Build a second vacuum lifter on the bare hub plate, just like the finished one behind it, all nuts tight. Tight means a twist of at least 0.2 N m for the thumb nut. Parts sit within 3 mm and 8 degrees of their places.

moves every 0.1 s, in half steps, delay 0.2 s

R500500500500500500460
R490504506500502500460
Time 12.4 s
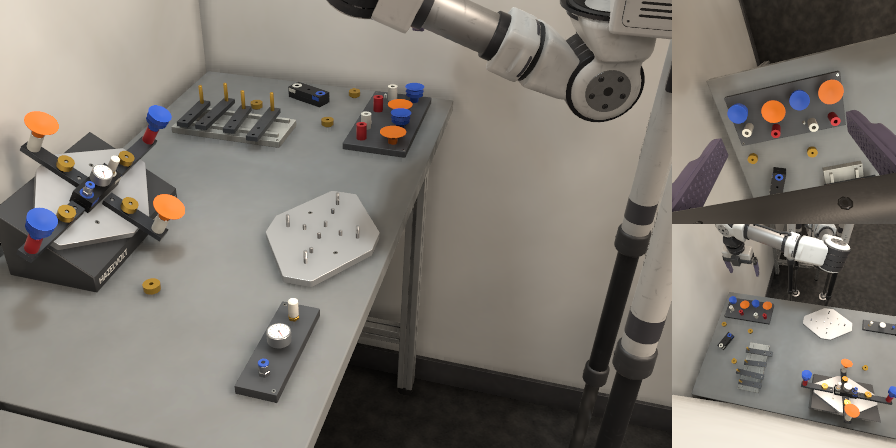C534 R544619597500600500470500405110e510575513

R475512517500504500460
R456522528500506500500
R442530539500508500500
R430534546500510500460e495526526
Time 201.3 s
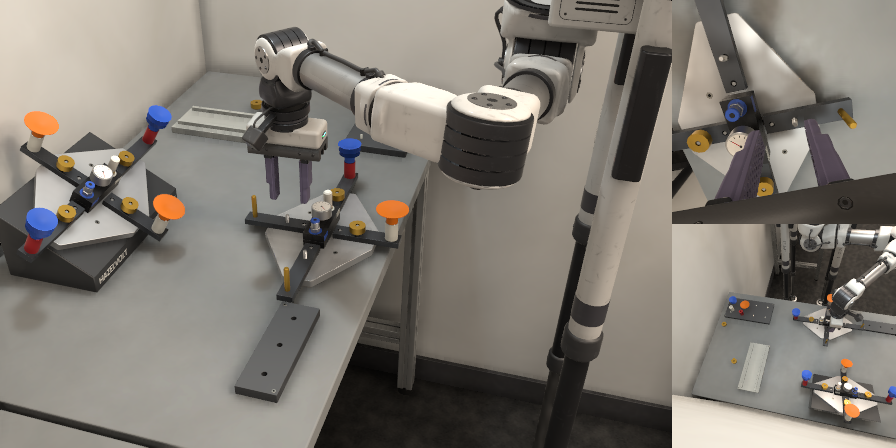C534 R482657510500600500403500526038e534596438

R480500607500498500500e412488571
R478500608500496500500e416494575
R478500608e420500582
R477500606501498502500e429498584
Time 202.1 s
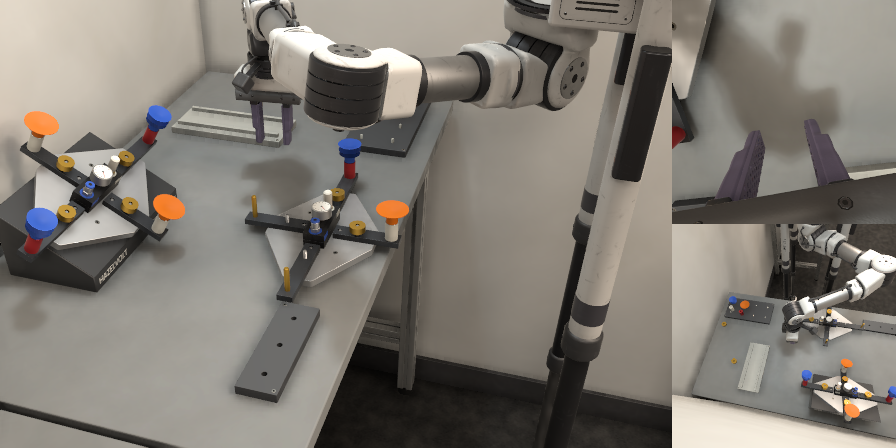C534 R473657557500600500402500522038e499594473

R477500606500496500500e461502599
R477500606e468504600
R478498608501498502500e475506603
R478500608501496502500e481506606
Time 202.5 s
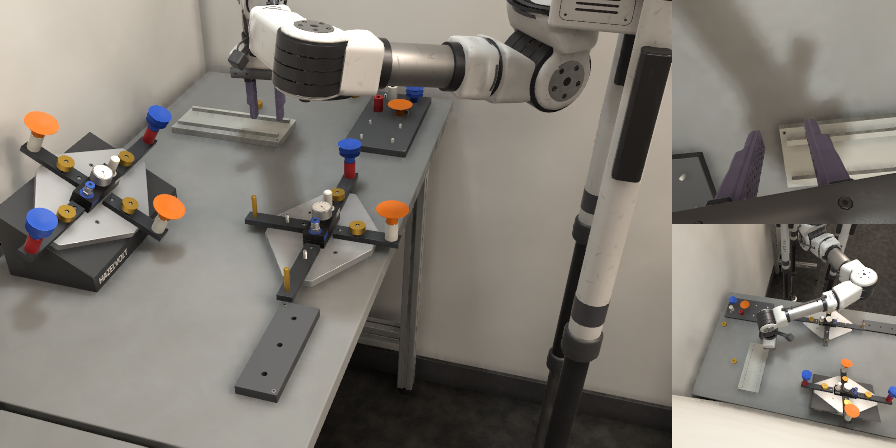C534 R469657580501600499402501519038e491594495

R478502608
R477506606501498502500
R478512604501498502500
R478522597501496502500e509518602
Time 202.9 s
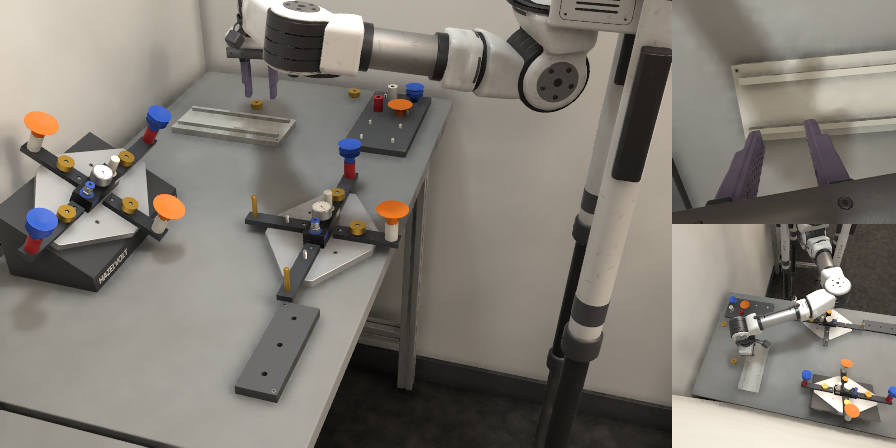C534 R465657601500600499401500517038e488596513

R482532585e513520592
R488540558503498501500e510522564
R492542530
R493528509
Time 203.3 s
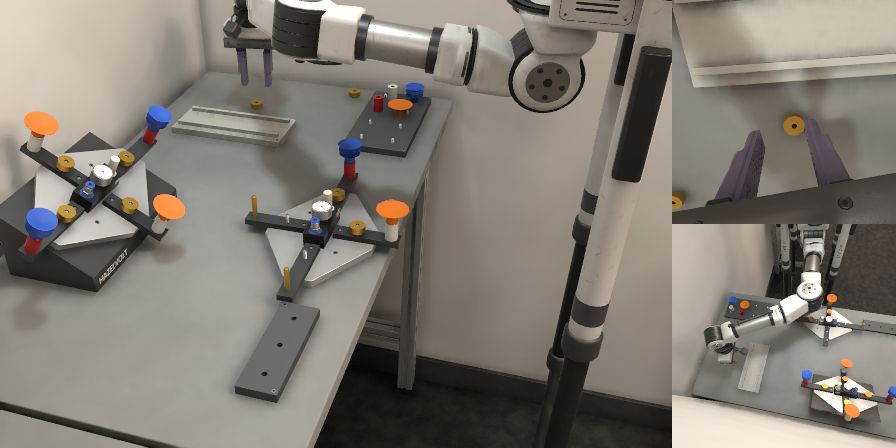C534 R462663624500600499401500515038e490601539

hold
hold
hold
R499516494500498500500
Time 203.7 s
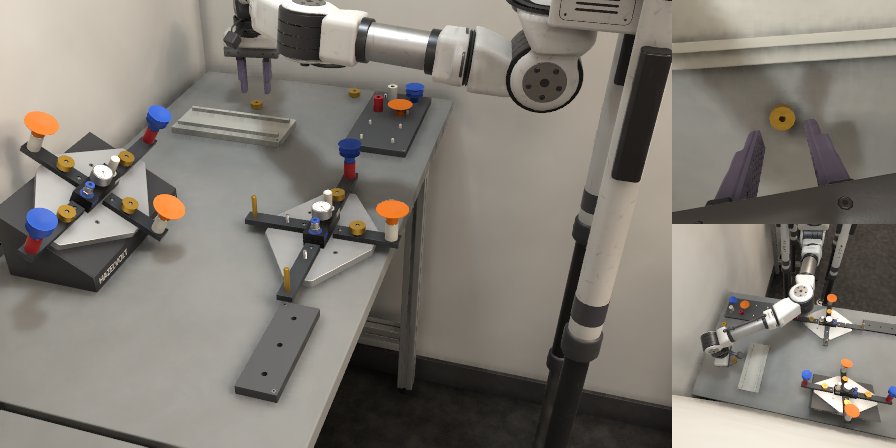C534 R461668626500600500401500514038e491603540

R498534489
R499538491
R501530497
R502516499
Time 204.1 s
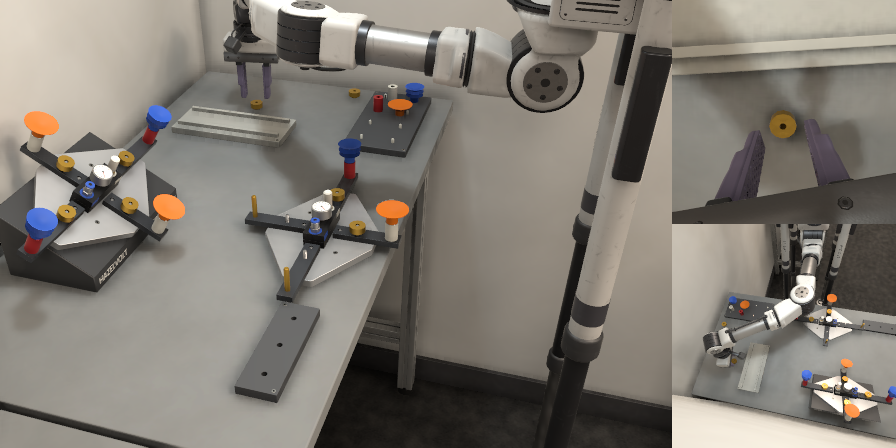C534 R460671625500600500401500514038e490605539

R500506500
hold
R500500500500500500462
hold
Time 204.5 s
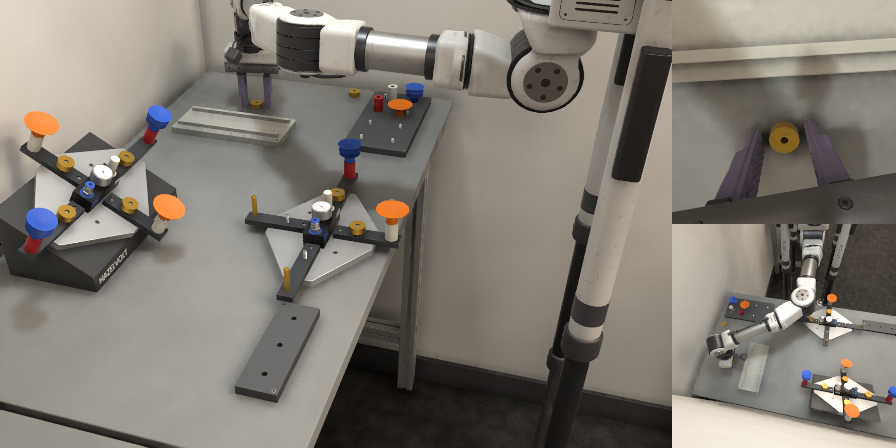C534 R460675625500600500401500514038e490608539

hold
hold
hold
hold
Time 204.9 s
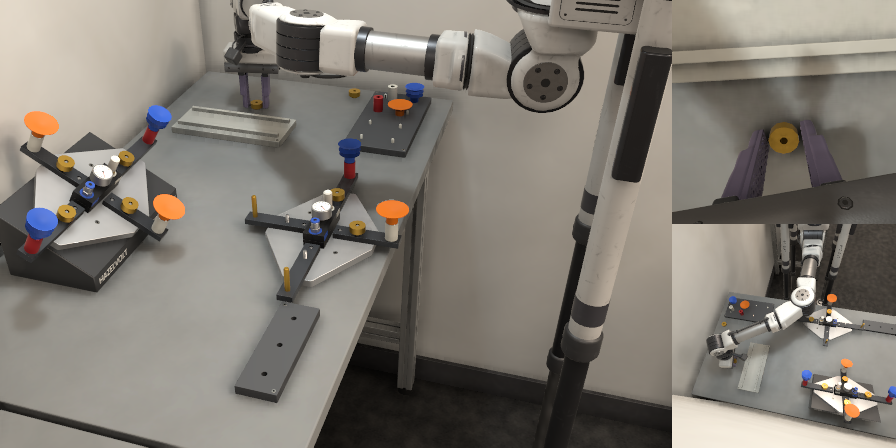C534 R460675625500600500401500514023e490608538

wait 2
R501480495500496500500
R504458486500486500500
R509446460500460500500e492460456
R513448432499434498500e490458427
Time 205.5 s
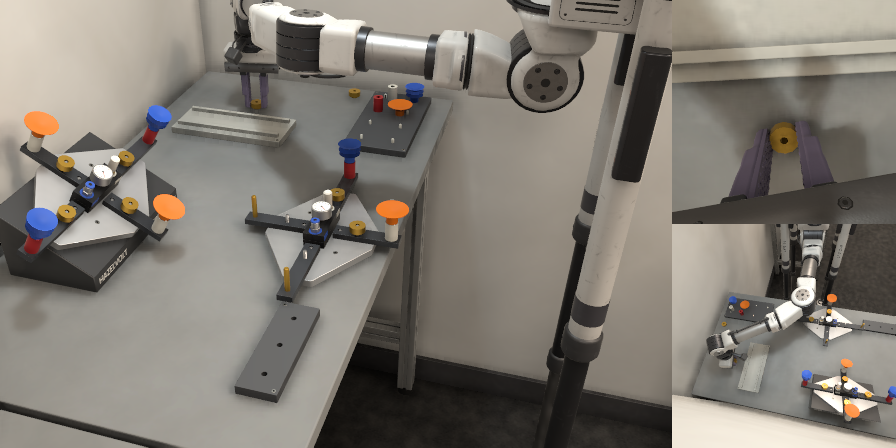C534 R461674624500600500401500512023e490607538

R516462409499416498500e491466406
R519476398499410498500e496470395
R522488392499408498500e504474389
R524492391499406498500e512472391
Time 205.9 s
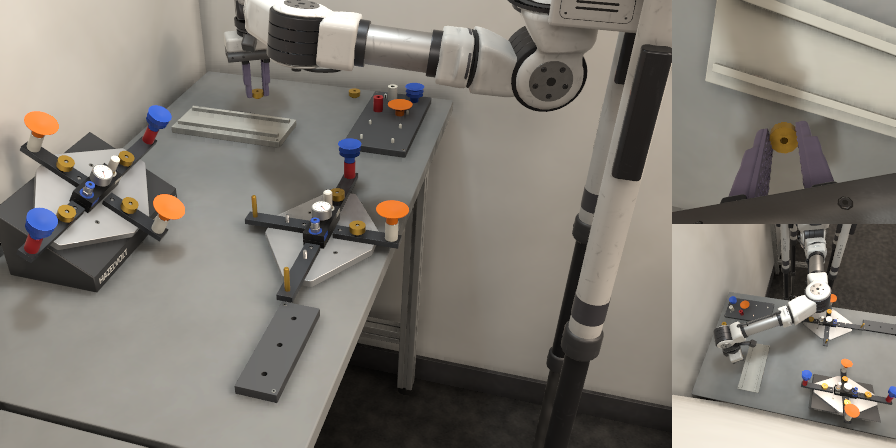C534 R463663609499600500408500461023e488597517

R523496389499406498500e519474394
R521498390499408498500e525476397
R521498390499408498500e532476397
R523498389499406498500e540472402
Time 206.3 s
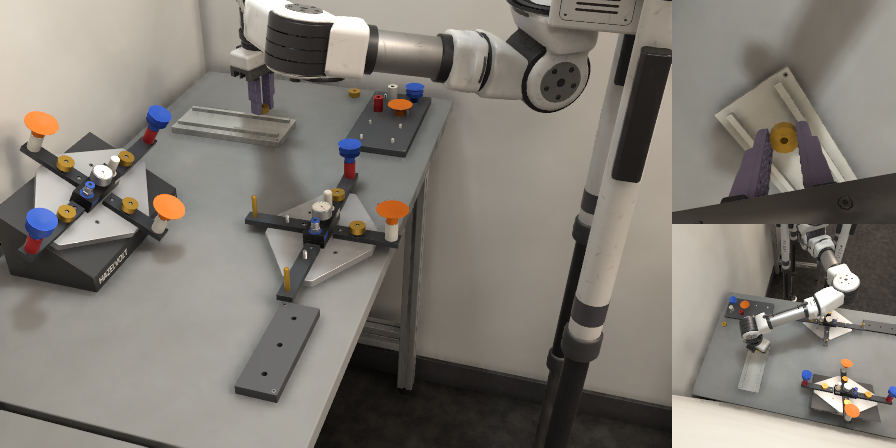C534 R467661588499600500446500416023e490593500

R522498392499406498500e547474403
R522498392499408498500e554474406
R522498392499408498500e560474409
R521496390500408500500e568472414
